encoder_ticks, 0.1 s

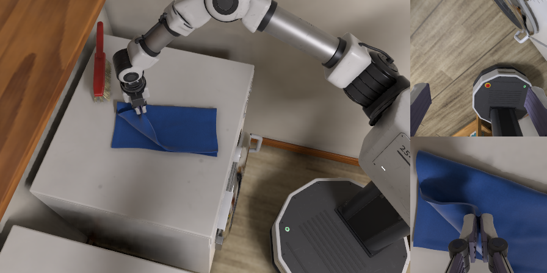R joints 128 48 76 -38 -48 91, 529 -613 69, 0 -1 -100, -97 26 0, 4. L joints 128 0 66 0 -61 0, 680 247 209, 0 0 -100, 0 -100 0, 96. Torso joints 685. Camera 667 10 1139, -22 -37 -90, -86 51 0
3508,2599,2908,1611,1497,3081,4,3500,2049,2801,2048,1351,2047,96,685

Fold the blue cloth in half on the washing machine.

3501,2591,2901,1619,1496,3056,2,3500,2049,2800,2048,1351,2047,96,685
